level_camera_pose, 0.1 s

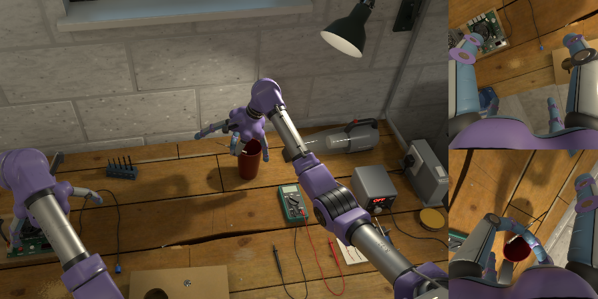R 35 1097 1006, -36 93 1, 7 2 100, 0, tips 0 -9 162, 127 0 172, 0 10 163, -127 0 172. L -424 956 619, -4 98 18, 83 -7 55, 195, tips 0 110 179, 110 0 179, 0 -110 179, -110 0 179. Camera 2154, 0 74 67, 100 -1 0
R509774501464593501507502600000t500500500i500500500m500500500r500500500 L394739405496598518583493555195t500500500i500500500m500500500r500500500

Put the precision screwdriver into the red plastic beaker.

R514773508453588504508500600000t500501499i501500500m500497498 L394739405496598517583494555195
